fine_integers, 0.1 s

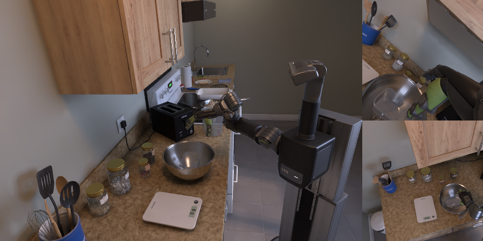R 371 -337 253, 29 -17 -94, 66 -68 32, 83, tips 16 -2 113, 25 98 110, 7 102 114, -11 102 110, -29 97 91. Camera 929 481 756, -46 -79 -41, -85 53 -7
37140,-33651,25337,26394,10950,2933,8350,1579,-245,11316,2485,9785,11045,675,10218,11433,-1149,10221,10983,-2915,9713,9109

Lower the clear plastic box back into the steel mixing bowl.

done
